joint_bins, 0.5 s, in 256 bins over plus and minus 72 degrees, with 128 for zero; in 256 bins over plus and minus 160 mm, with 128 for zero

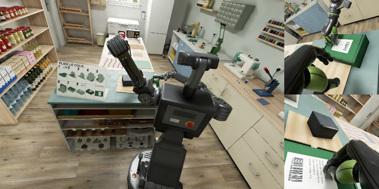R joints 77 -6 -86 45 113 -39 -39, 560 208 946, 0 30 -95, 28 91 29, 0, tips 14 51 121, 22 48 125, 4 51 125, -12 51 122, -28 88 110. L joints 5 146 -31 129 22 22 90, 355 339 1081, 7 -5 -100, -84 54 -9, 43, tips 15 -33 126, 21 -91 126, 4 -91 125, -10 -41 66, -21 -39 60. Torso joints 442. Base. Camera -583 192 1701, 77 7 -63, 19 -97 12

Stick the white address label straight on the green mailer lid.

126 135 128 134 129 129 125 1 128 128 128 128 128 128 128 128 128 128 128 128 128 128 128 128 127 128 128 128 127 127 113 128 128 128 128 128 128 128 128 128 128 128 128 128 128 128 131 128 128 128
